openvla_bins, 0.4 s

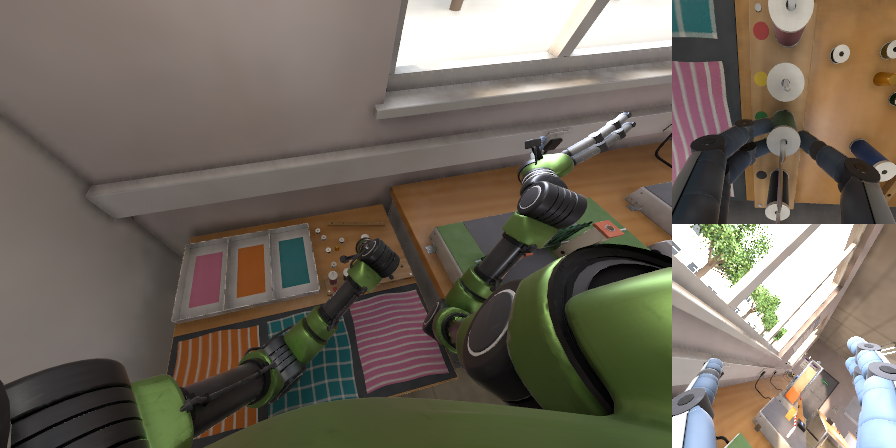R 550 -206 513, 69 -72 6, 22 13 -97, 126, tips 0 -75 146, 12 74 147, -12 74 147. L 94 155 773, 0 57 82, -18 -81 56, 22, tips 0 20 145, 12 -20 146, -12 -17 146. Base. Head -10 55. Camera 791, 0 -57 -82

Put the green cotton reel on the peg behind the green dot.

128 128 128 128 128 128 255 128 128 128 128 128 128 128 128 128 128 132 134 128 128 128 13 128 128 128 128 128 128 128 128 128 128 128 128 128 128
